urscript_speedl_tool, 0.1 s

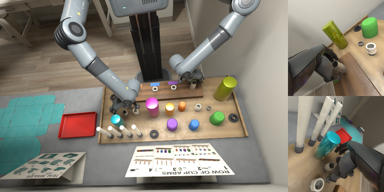R -244 846 319, 0 100 0, -97 0 -25, 87, tips 17 -5 124, 28 96 125, 6 101 125, -13 40 67. L 188 844 475, 0 100 -1, -100 0 -5, 42, tips 17 -17 123, 26 -76 124, 6 -77 125, -13 -40 67. Base. Camera 948, -12 89 43, 99 14 0

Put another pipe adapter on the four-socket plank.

speedl(in_tool([-0.004, -0.003, 0.008, 0.00, 0.00, 0.00]), a=5) # right
rq_move(78) # right
set_thumb([0.001, 0.031, 0.003]) # right
set_index([-0.004, -0.045, -0.001]) # right
set_middle([0.000, -0.039, 0.000]) # right
set_ring([0.000, 0.000, 0.000]) # right
speedl(in_tool([0.000, 0.000, 0.000, 0.00, 0.00, 0.00]), a=5) # left
rq_move(142) # left
set_thumb([0.000, 0.000, 0.000]) # left
set_index([0.000, 0.000, 0.000]) # left
set_middle([0.000, 0.000, 0.000]) # left
set_ring([0.000, 0.000, 0.000]) # left
set_base([0.000, 0.000, 0.00])
